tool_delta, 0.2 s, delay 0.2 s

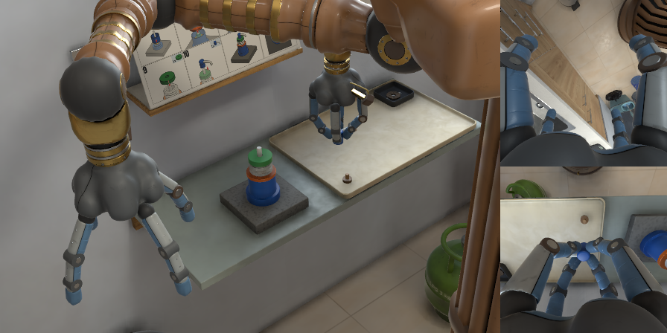R 140 971 1407, 1 100 0, -98 1 19, 19, tips 0 -19 179, 19 0 178, 1 20 178, -20 0 178. L -234 707 747, 0 100 0, 68 1 73, 195, tips 0 110 179, 110 0 179, 0 -110 179, -110 0 179. Camera 1107, -5 60 80, 100 8 0

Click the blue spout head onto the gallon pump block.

R550566453499500500485t500515491i479500487m500478486r521500487 L500500501500500500500
